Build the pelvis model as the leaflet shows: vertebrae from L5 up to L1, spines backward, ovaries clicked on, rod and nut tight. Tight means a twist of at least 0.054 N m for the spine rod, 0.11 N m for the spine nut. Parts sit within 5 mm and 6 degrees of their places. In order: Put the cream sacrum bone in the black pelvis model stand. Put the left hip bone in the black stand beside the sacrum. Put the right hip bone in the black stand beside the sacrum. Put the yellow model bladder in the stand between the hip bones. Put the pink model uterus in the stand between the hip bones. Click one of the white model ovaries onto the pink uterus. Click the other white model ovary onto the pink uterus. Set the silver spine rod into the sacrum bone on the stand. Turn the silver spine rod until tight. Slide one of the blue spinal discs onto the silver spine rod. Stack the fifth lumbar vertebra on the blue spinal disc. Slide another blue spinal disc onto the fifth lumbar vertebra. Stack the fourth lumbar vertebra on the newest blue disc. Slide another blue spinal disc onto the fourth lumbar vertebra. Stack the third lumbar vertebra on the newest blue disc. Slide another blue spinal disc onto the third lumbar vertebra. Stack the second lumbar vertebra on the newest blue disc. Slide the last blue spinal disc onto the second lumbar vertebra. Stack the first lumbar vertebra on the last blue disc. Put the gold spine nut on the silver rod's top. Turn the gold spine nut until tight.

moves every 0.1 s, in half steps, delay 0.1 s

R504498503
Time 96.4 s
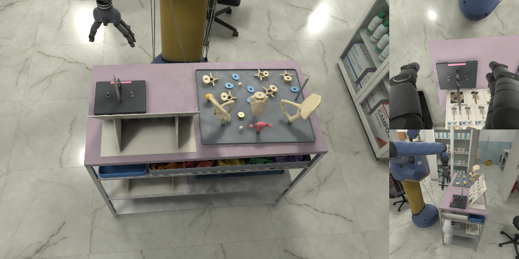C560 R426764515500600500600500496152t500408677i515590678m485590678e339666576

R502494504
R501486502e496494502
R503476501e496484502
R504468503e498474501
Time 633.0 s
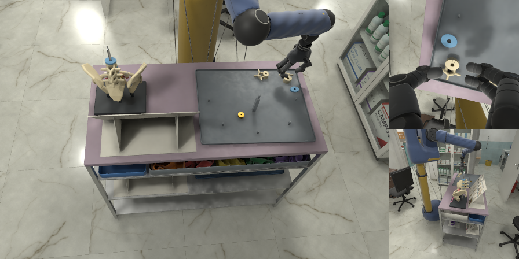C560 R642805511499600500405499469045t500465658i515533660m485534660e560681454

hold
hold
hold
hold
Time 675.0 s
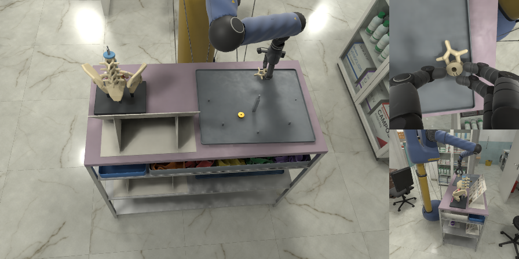C560 R614811517500600500517500599024t500474659i515526660m485514659e539686451

Rt500505498i500494498m500497499
hold
Ri500493497
R500496504t500507497m500497499
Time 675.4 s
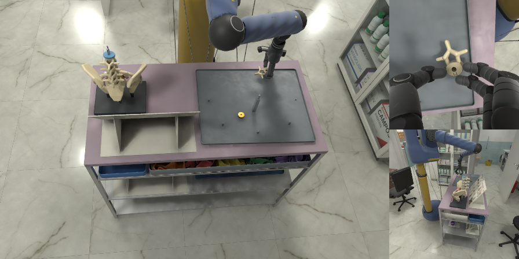C560 R614810517500600500517500599023t500474659i515526661m485513659e539685451

R499488503
R499476503t500505498i500494498m500498499
R499468503t500502499i500498499m500499499
R501470502t500499500i500501500m500501500
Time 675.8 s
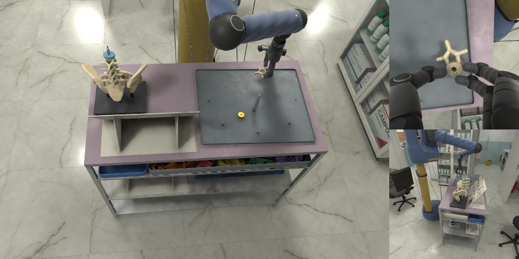C560 R613807517500600500517500599023t500474659i515526661m485513659e538683450

R501484502t500497500i500502500m500503500
R502500504t500496500i500504500m500504500
R502504504t500495500i500506500m500508500
Rt500493500i500508500m500516501
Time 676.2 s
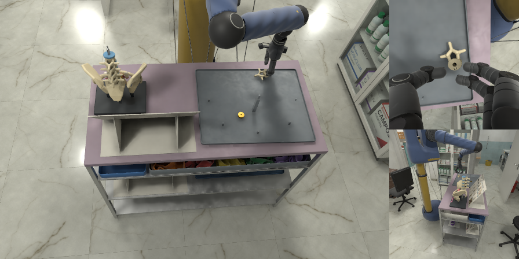C560 R613804517500600500517500599027t500472659i515528661m485515659e538682450

Rt500496500i500504500
R499498503i500500499m500510501
hold
Rm500502500
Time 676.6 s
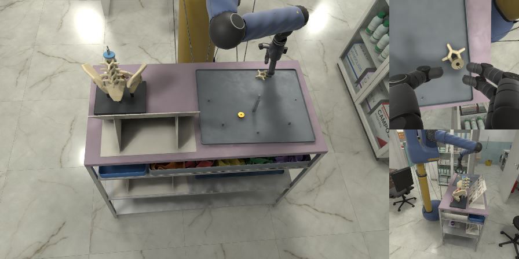C560 R613805517500600500517500599043t500466659i515533660m485530660e539682450

hold
R499498503
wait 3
R502492504500496500500
R503488505500492500500
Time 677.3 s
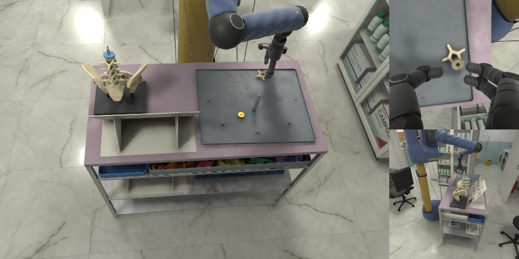C560 R613804517500600500516500599043t500466659i515532660m485532660e538682450

R505488509498484501500e507486496
R506492511498476501500
R503496510500472500500
R500500509501472497500
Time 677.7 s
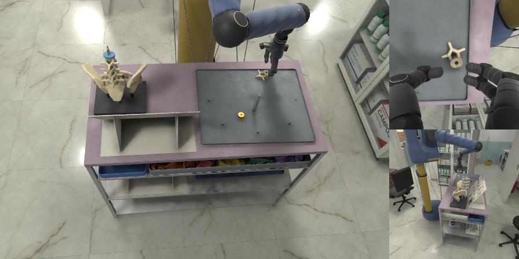C560 R614803518500600500503500600043t500466659i515532660m485532660e541680450

R500504504501480497500
R499506503500488500500
R500504504
hold
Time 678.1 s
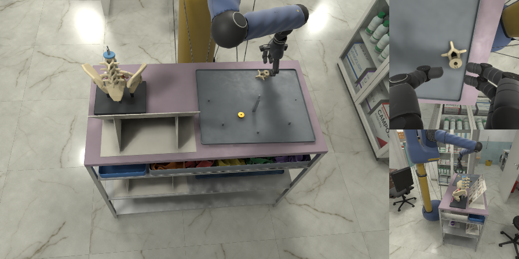C560 R614804518501600500489500599043t500466659i515532660m485532660e540681450

hold
R501498502
R501500502
R499514503
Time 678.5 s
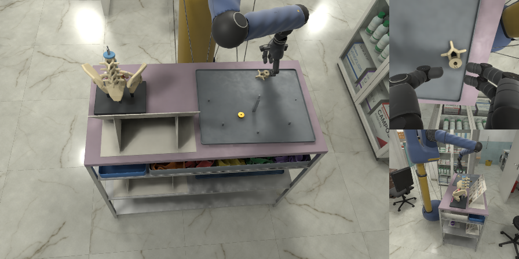C560 R615805519501600500489500599043t500466659i515532660m485532660e541681450

R500530504
R504546503
R505552502e499530507
R502544504
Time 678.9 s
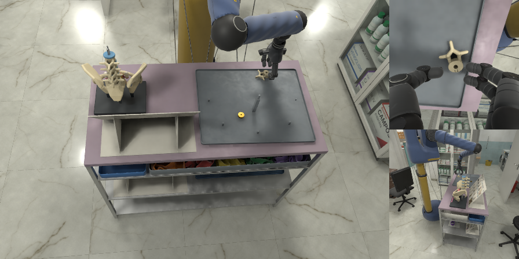C560 R615814518500600500489500599043t500466659i515532660m485532660e542687452

R499528503
R497512504
R497502504
hold
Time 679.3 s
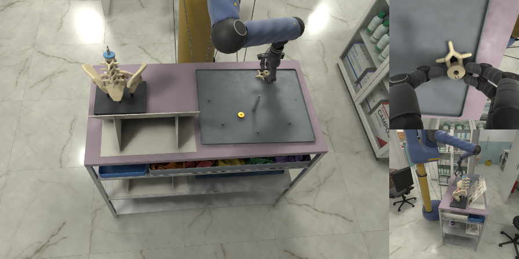C560 R615818519500600500489500599043t500466659i515532660m485532660e541690452

Rt500506499i500496500m500496499
Ri500495500m500495499
Rm500495500
Rt500503500i500495500m500495500
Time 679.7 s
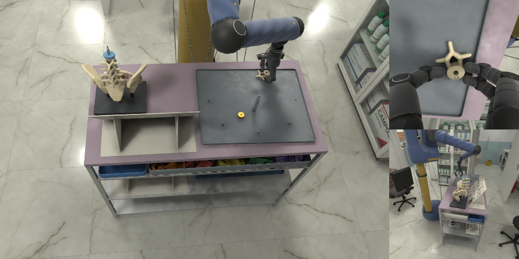C560 R615818519501600500489500599034t500471658i515528660m485528660e541690452

Rt500502500i500495500m500496500
Rt500502500i500499500m500495500
Rt500497500i500501500m500495500
hold
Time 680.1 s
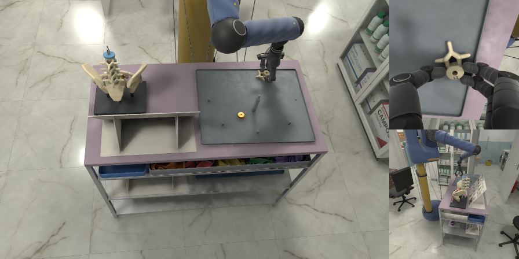C560 R615818519501600500489500599030t500472659i515527660m485522660e541690452

Rt500500499i500499500m500501500
Rt500505499i500497499m500499499
Rt500506499i500496499m500498499
R502496504t500504499m500498499
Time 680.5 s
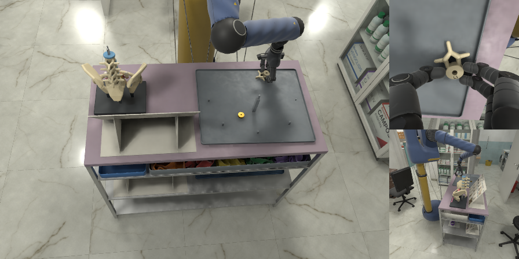C560 R615818519501600500489500599028t500473658i515526660m485521659e541690452

R500490504t500503499i500496499
R497480504t500504498i500495498m500498499
R498470501i500494498m500497499
R500464500
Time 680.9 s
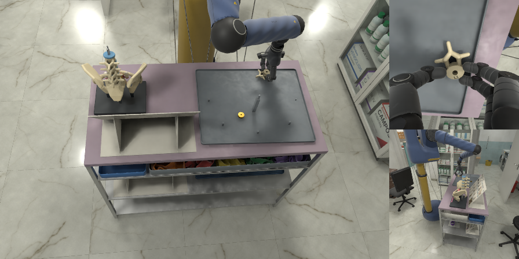C560 R615815519501600500489500599027t500474658i515526660m485521659e541688452

R501466502t500505499
R502474504m500497499
R502486504
hold
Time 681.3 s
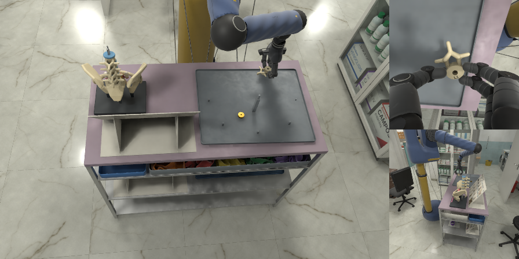C560 R615810519501600500489500599027t500474658i515526660m485521659e541685451

hold
R496490500500496500500
R487482493500492500500
R467472481500486500500e446470488
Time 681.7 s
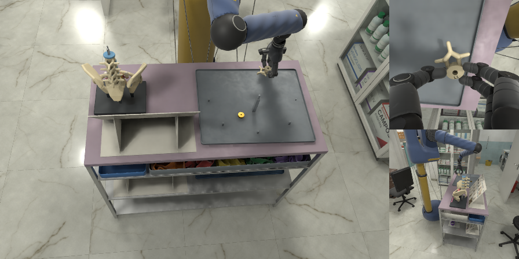C560 R614808518501600500487500599027t500474658i515526660m485521659e539684450

R446462470502482499500e415462489
R427456460501482497500t500505498i500494498m500496499e384458491
R412456454501480497500i500493497e366458499
R408458454502480499500t500506497i500492497m500495498e360456504
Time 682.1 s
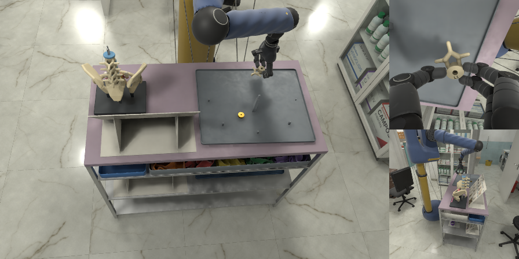C560 R599800509502600501473499596027t500474658i515526660m485520660e517675448

R410458459502482499500t500507497e363460514
R412456463500482500500e364462520
R409450465500482500500e359458529
R404448469500484500500e356462540
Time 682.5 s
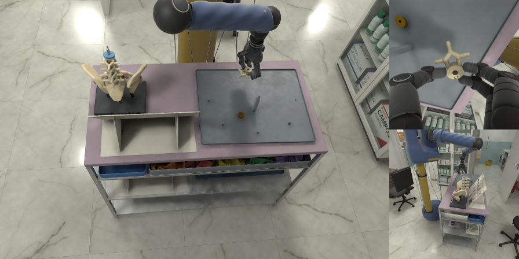C560 R579791499503600503460499591027t500474658i515526660m485520660e488666452

R404448472500484500500e356464549
R405450474500484500500e363466557
R409452474500484500500
R409452474500484500500
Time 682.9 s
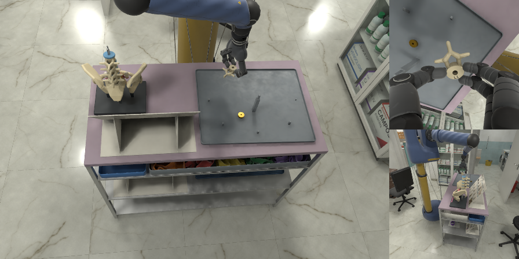C560 R561782493504600503450500587027t500474658i515526660m485520660e465660460

R405452475498484501500
R403452479498484501500
R406452480498484501500
R405450478499484503500
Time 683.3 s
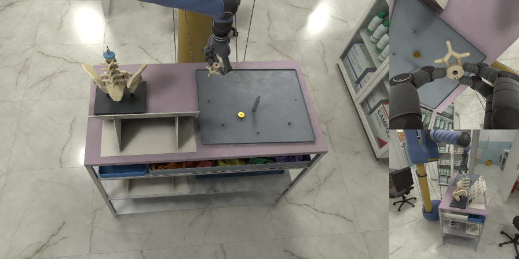C560 R541772487505600503440500580027t500474658i515526660m485520660e437656477

R404450476499484503500
R405448478500484500500
R408446481500484500500
R407444482499484503500e433484599
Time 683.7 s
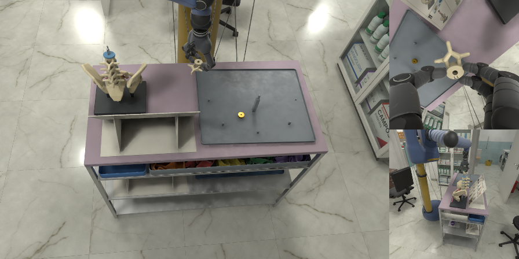C560 R517759481505600503429501571027t500474658i515526660m485520660e411655504

R408446481497486504500e443478589
R409448478497486504500e450474585
R409452478499484503500e452464584
R405450483499484503500e457452586
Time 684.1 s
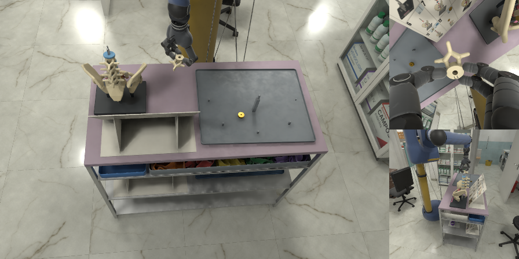C560 R497749476504600503421501562027t500474658i515526660m485520660e400649523

R404446490498484501500e464446587
R404444494498484501500e469446587
R403446497499484503500e475446581
R403444497499484503500e482446577
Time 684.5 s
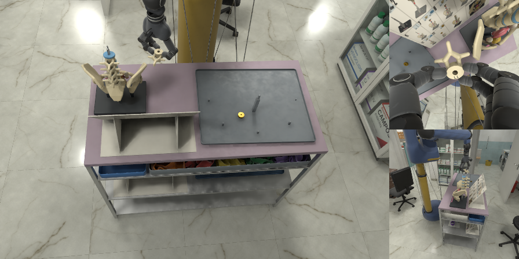C560 R476737474503600502414501552027t500474658i515526660m485520660e393638541

R409442494496482502500e488448572
R410444493496482502500e491448568
R410446496499482503500e493450563
R405450496499482503500e498454556
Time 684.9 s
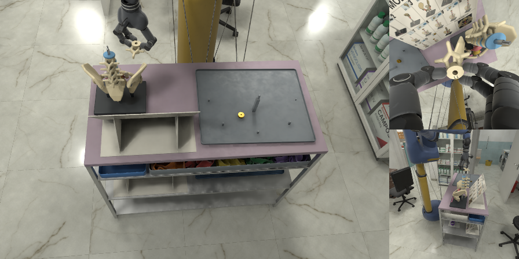C560 R456726472502600501408502540027t500474658i515526660m485520660e390627557

R403456492497480504500e501454549
R412468492497480504500e509436538
R427480491499482503500e517418527
R453494493499486503500e518434509
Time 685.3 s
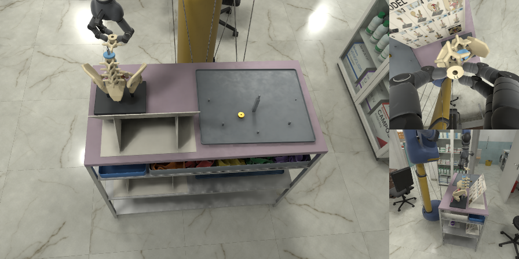C560 R436719470501600501403501526027t500474658i515526660m485520660e392613567

R478504496499490503500e511466499
R495506498t500505498i500493497m500496498e504486498
Rt500504499i500494498m500497499e501496497
R503498501498500501500
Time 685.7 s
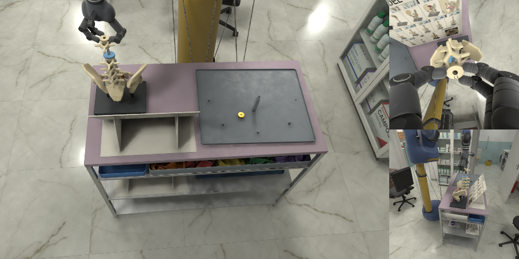C560 R433720469500600500402500521027t500474658i515526660m485520660e393607567

hold
hold
R504504500500502500500e503494489
R504510500e509484482
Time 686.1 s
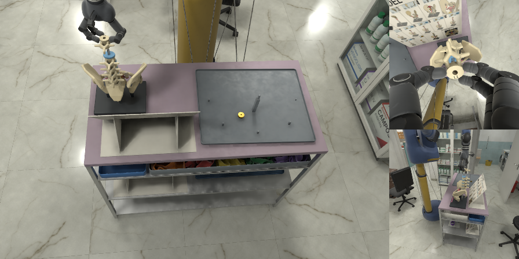C560 R433720469500600500402500521027t500474659i515526660m485520660e393607568

R504514498503502501500e510480476
R505516497e511482474
R505516497501502502500e511484474
R504514500501502502500m500497498e510486476
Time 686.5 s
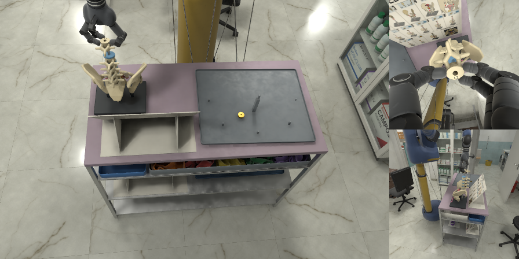C560 R433724468499600501403499523027t500474659i515526660m485520660e396602563

R503506501e507492483
hold
Rm500497499
hold
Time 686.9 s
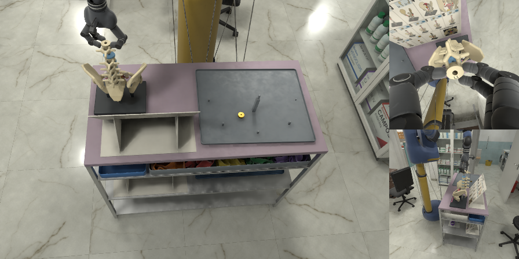C560 R433726468499600502403498524027t500474659i515525660m485520659e397600562

hold
hold
R504498500
R506498499
hold
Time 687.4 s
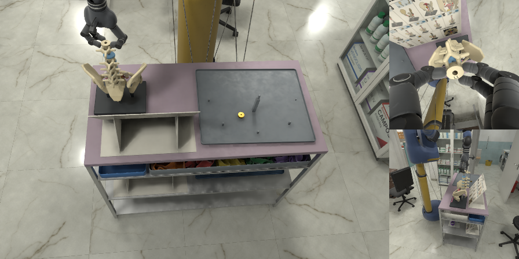C560 R433726468499600502403498524027t500474659i515525660m485520660e397600562

R503496501
R503496501
hold
R503498501
R503502501501502502500
R503506501502504504500
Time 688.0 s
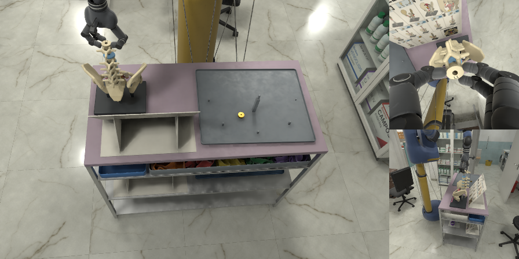C560 R433726468499600502403498524027t500474659i515525660m485520660e397600561

R503510501
R503510501
R503504501
hold
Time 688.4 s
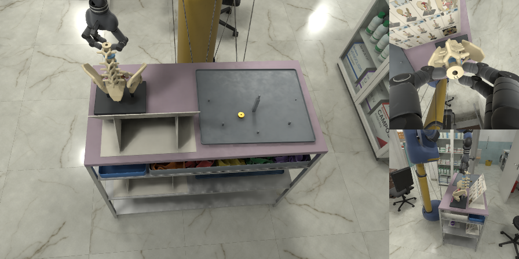C560 R433728468497600503403497525027t500474659i515525660m485520660e397601560

hold
R503502501
R503510501
R503516501
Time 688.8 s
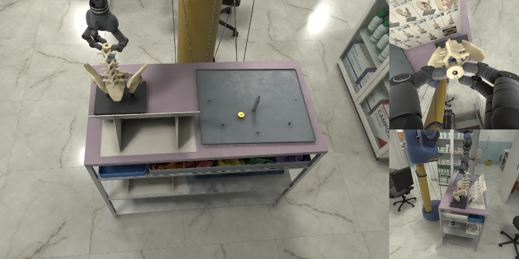C560 R433729468497600503403497525027t500474659i515525660m485520660e397601559

R501520502501500502500
R501516502
R501510502
hold
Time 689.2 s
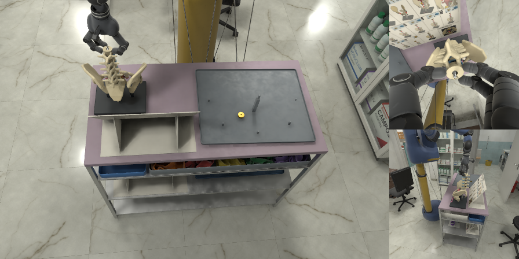C560 R433733468497600503403496525027t500473659i515525660m485520660e397602557

Rt500504498i500496498m500498499
Rt500501500i500499500m500499500
Rt500499500i500501500m500501500
Rt500498500i500502500m500503500
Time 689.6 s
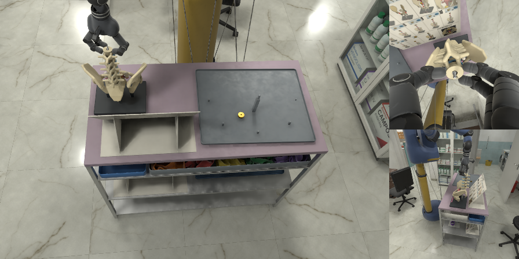C560 R433733468497600503403496525028t500472659i515526660m485520660e397602557

Rt500497500i500504500m500504500
Rt500496500i500505500m500505500
Rt500494500m500509500
Rt500497499
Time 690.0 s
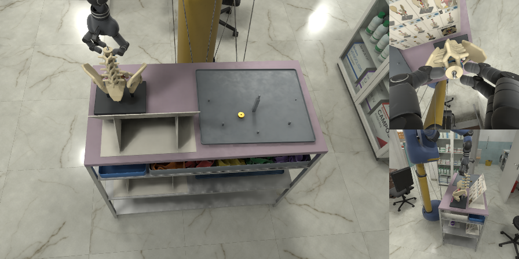C560 R433733468497600503403496525038t500468659i515530660m485526660e397602557

hold
Rt500501500
hold
hold
R503498501
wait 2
R504482503
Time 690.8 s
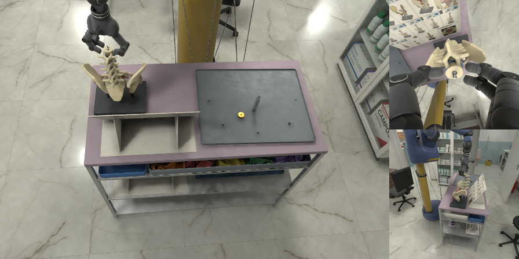C560 R433733468497600503403496525042t500467659i515531661m485531660e397602557

R505466502e501498502
R504444500e506478508
R505432502e522446504
R508440502e523446501
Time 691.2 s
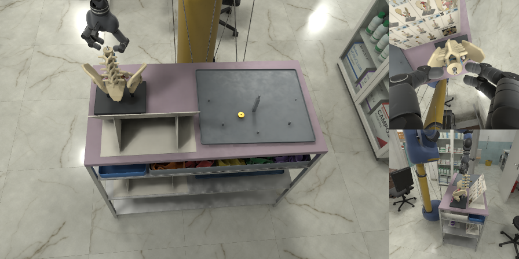C560 R433725467497600503403496525042t500467659i515531661m485531660e399595560

R517462502t500503500i500497500m500497501
R538486503499502498500t500503499i500498499m500499500
R560506502498502496500t500502500i500498500m500498500
R585522502498502496500t500502499i500498499
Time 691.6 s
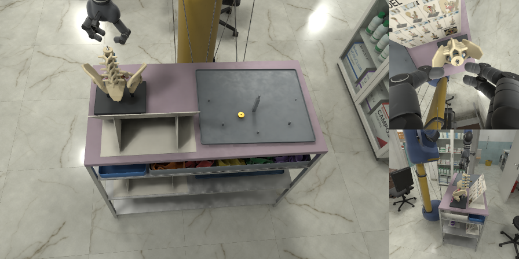C560 R439719468497600502404497526038t500470658i515529660m485530660e401593559

R600532501t500499500i500499500
R607540497499502498500t500501499i500498499m500498499e497544434
R605544494498502496500t500500501i500500501m500499500e498552428
R601552494498502496500i500501500
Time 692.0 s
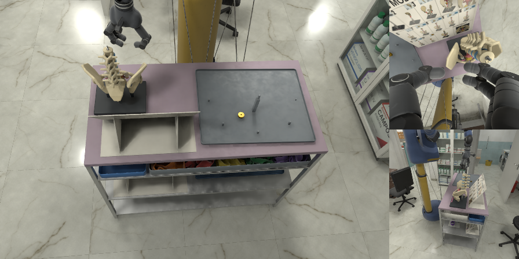C560 R460727468499600501404498527036t500470658i515528660m485528660e401601546

R599556495498502496500i500501500
R598558493498502496500
R599560491
R597562491499502498500
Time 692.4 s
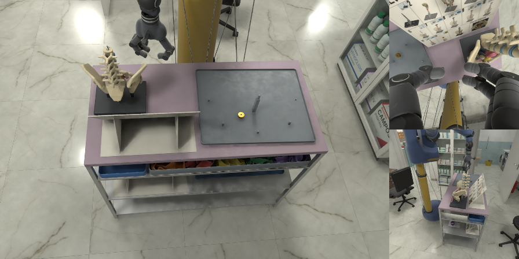C560 R478738466500600500404500529036t500470659i515529660m485528660e403609532

R596562490497502499500e527578406
R595558488496502497500e529582414
R594556489
R595558488499502498500
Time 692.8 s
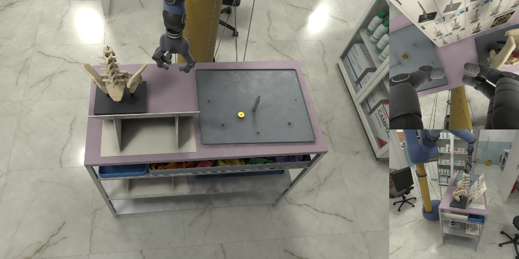C560 R502753463502600500405502530036t500470659i515529660m485528660e412631507

R595558488
R593562487498502501500
R588562487
R587564490497502499500
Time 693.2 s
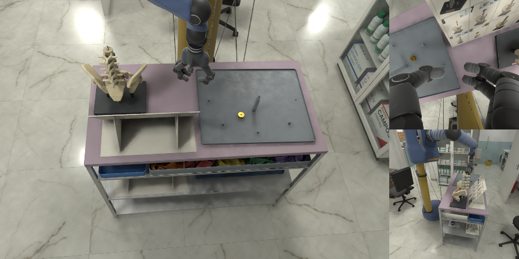C560 R522767460502600500405502532036t500470659i515529660m485528660e424652489

R585564494497504499500
R586562495
R588560494498502501500
R591560492499502503500
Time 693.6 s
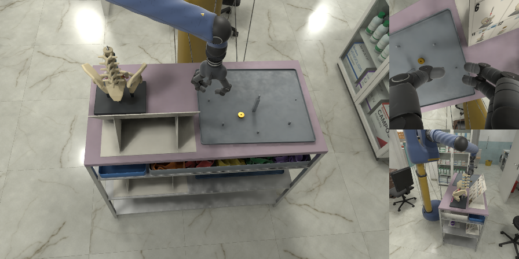C560 R538780458502600499406502533036t500470659i515529660m485528660e435667480

R593560492e583582456
R596558492500502500500
R596554494498504501500
R591554497498504501500e588548465
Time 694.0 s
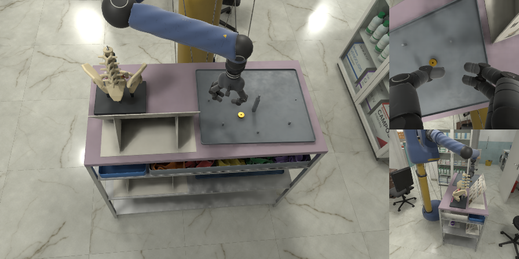C560 R561795456501600500406500535036t500470659i515529660m485528660e459689468

R582552497498502501500e584518462
R554540496498502501500e559498471
R530530500e534492482
R510514502e510492493
